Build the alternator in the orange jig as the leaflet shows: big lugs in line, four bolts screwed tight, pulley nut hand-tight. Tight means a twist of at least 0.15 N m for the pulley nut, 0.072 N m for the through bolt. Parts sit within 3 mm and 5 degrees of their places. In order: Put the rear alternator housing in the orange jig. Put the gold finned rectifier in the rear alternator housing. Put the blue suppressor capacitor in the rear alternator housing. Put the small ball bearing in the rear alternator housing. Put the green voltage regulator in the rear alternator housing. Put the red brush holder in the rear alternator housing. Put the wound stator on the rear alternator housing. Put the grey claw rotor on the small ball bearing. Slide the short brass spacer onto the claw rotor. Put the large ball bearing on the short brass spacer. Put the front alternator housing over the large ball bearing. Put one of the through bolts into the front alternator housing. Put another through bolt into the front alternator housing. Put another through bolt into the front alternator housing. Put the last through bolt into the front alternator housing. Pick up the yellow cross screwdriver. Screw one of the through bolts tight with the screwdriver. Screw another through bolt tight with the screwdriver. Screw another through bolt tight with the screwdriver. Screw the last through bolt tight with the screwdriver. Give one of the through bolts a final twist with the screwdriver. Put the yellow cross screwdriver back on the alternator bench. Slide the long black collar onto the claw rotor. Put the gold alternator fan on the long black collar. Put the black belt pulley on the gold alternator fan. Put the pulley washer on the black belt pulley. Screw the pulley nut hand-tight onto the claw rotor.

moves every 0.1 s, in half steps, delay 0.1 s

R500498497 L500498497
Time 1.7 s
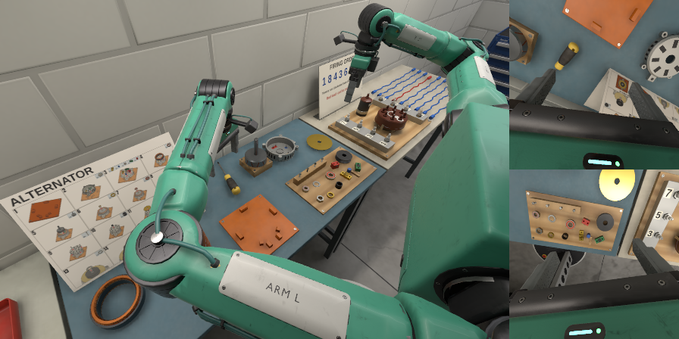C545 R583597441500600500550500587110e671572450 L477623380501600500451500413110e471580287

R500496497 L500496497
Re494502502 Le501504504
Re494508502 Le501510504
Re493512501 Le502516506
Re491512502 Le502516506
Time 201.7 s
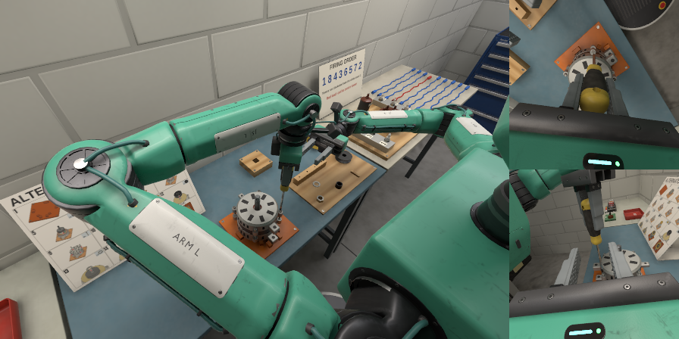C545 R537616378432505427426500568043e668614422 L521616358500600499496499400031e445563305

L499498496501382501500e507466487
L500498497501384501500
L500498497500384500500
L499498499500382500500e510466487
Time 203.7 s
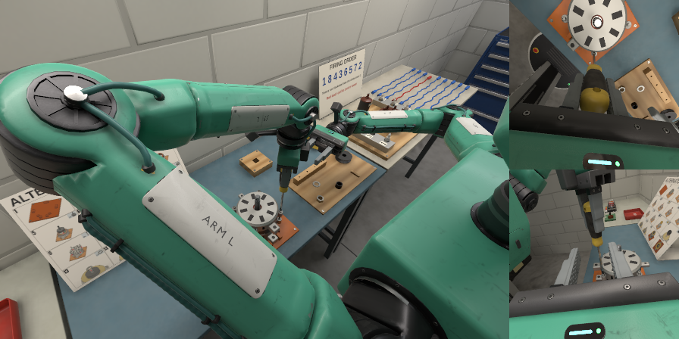C545 R538616378432505427426500568043e668614422 L521617358501600501522499598031e457534296

L499504499500616500500
L500504497499620499500
L500504497499620499500
L500504497499618499500e481544515
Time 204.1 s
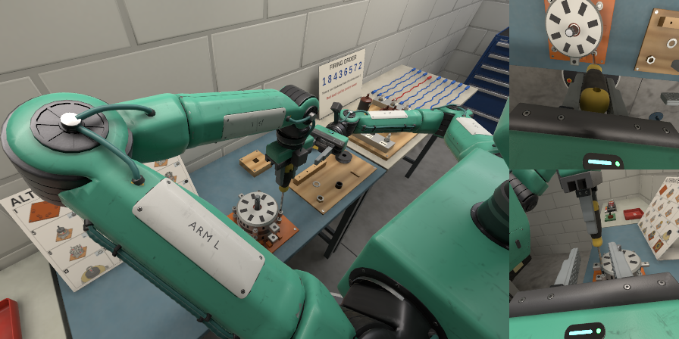C545 R537616378432505427426500568043e668614422 L521617358501600500587499550031e452543298

L499504496499620499500
L500504494499620499500
L500504494499620499500e487540515
L499502496499618499500
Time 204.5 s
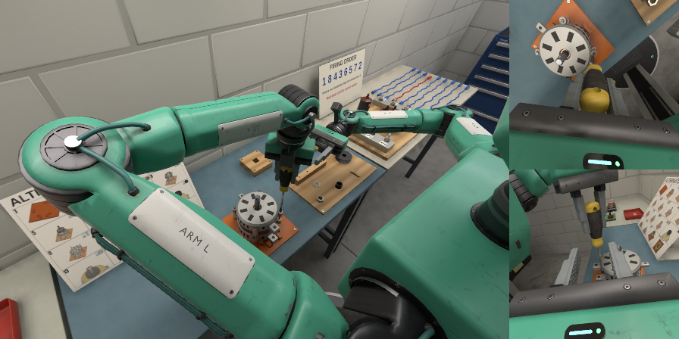C545 R537616378432505427426500568043e668614422 L521617358501600499589499455031e448553302

L500502494497618500500
L500502494499620501500e493538515
L499502496499620501500
L499502496497620500500
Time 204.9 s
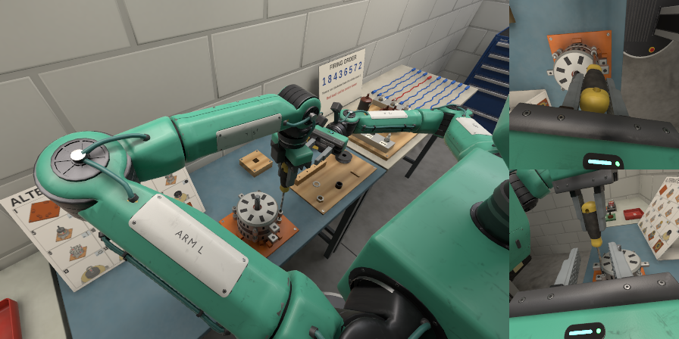C545 R538616378432505427426500568043e668614422 L521617358500600499534500406031e446559304

L499502496497620500500e493536513
L497502494499618501500
L497502494499620501500e494530508
L497502494499620501500
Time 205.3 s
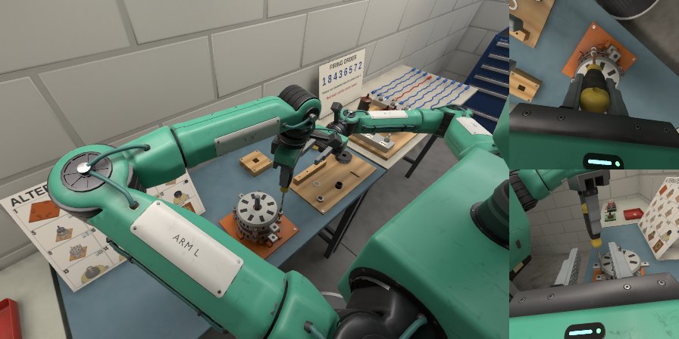C545 R538616378432505427426500568043e668614422 L521618358499600500449500414031e445566306

L497502497499620501500
L497502497499620501500e497532508
L497502497499620501500
L499500496499612501500
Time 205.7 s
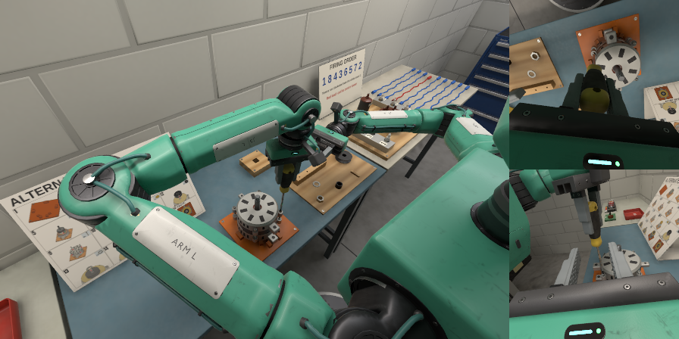C545 R537616378432505427426500568043e668614422 L521618358500600501401500484031e444572307

L499494496501568501500
L499488496501510501500e501492499
L499488496501450501500e506474497
L500492497500406500500e503472494
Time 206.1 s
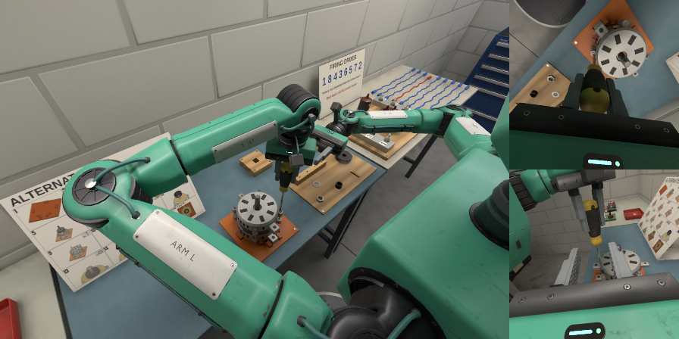C545 R537616378432505427426500568043e668614422 L520616357499600501401499516031e444575308

L501498499500386500500e503472494
L501500499500384500500
L499498499500384500500
L500496497503384500500e504470490
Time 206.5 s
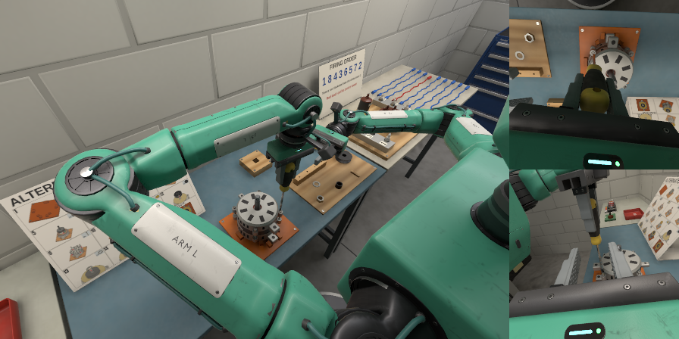C545 R537616378432505427426500568043e668614422 L521616358499600499421499438031e445569307

L500498497501384501500
L500498497500382500500e506466489
L500498497501384499500
L500498497503382500500
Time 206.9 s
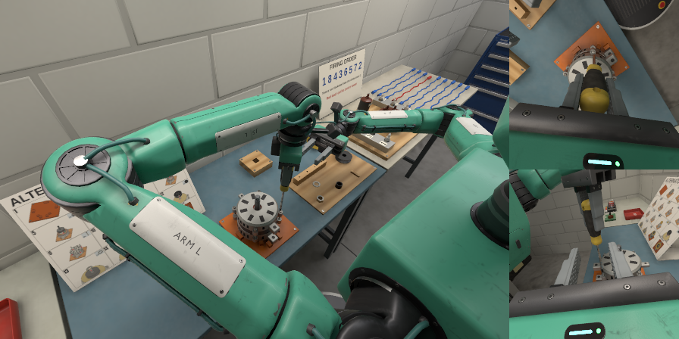C545 R537616378432505427426500568043e668614422 L521616358499600498496498400031e446562305

L500498497501382501500e507470490
L500498497500384500500
L500498497500384500500e510466487
L499498499501382501500
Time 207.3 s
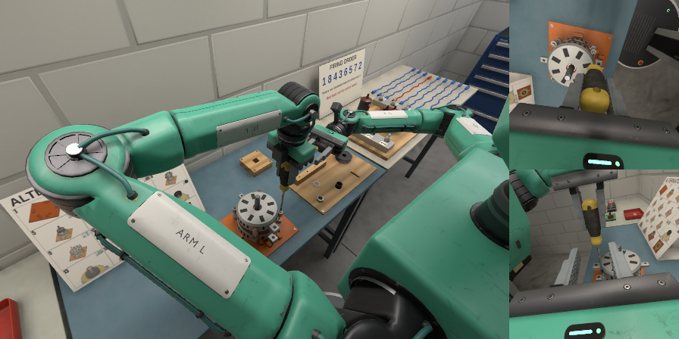C545 R537616378432505427426500568043e668614422 L521616358501600498580498441031e448553302

L500498497501382501500
L500498497501384501500e513462488
L500498497500382500500
L500498497501382501500
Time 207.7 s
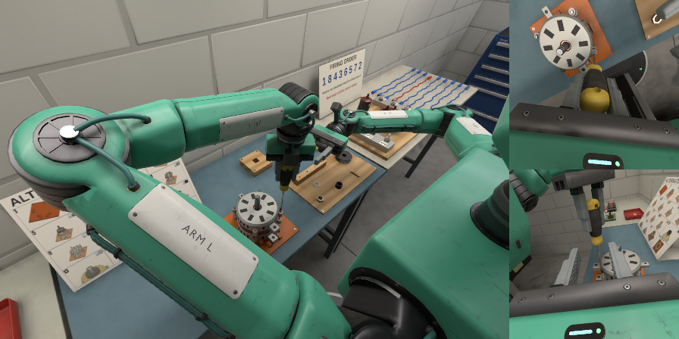C545 R537616378432505427426500568043e668614422 L521616358501600499597499524031e451545299

L499498496501384501500e522458485
L499498496501384501500
L500496497500382500500
L500496497500392500500e529456489
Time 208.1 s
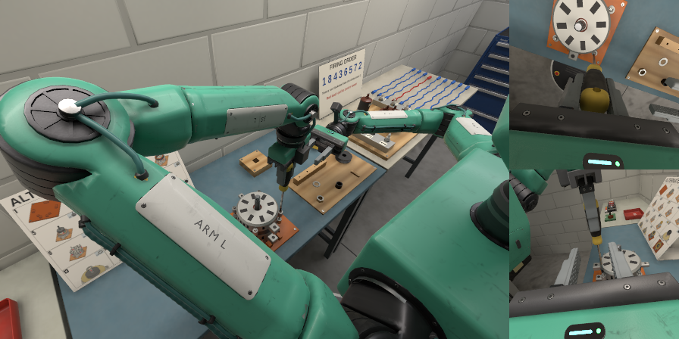C545 R537616378432505427426500568043e668614422 L521616358501600500545499589031e456536296

L500498497501432501500
L500498497501474501500
hold
hold
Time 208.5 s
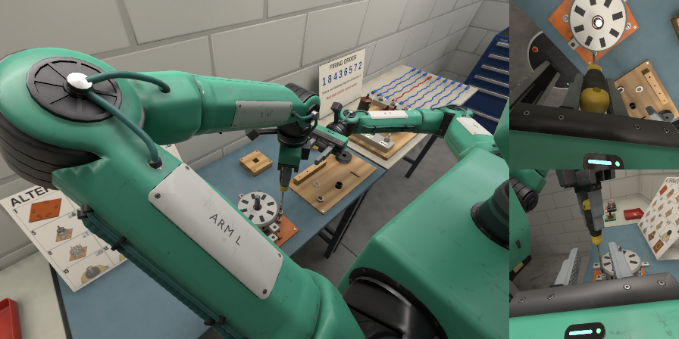C545 R538616378432505427426500568043e668614422 L521616358501600501516499599031e459531295

L500506497
L500512497499510499500
L500510497499550499500
L500504497500592500500
